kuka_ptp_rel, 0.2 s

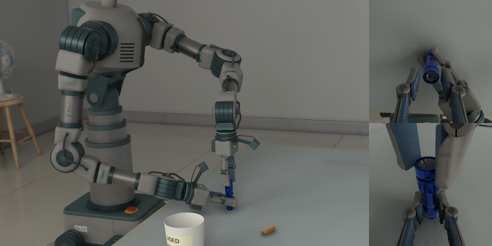R joints 1 12 -19 90 -98 15 -80, 478 -85 29, 78 53 -33, 56 -83 0, 20. L joints 82 0 -103 74 72 -73 -105, 476 -86 101, 1 0 -100, -7 -100 0, 33. Torso joints 180. Camera 1057 -1819 725, -37 90 -23, 93 37 -6

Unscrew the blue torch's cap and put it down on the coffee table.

R: PTP_REL {A1 0.00, A2 0.00, A3 0.00, A4 0.01, A5 -0.05, A6 0.00, A7 0.05}
R: GRIP(0.4)
L: PTP_REL {A1 0.84, A2 -0.19, A3 -1.24, A4 0.00, A5 1.07, A6 1.02, A7 -21.87}
L: GRIP(0.0)
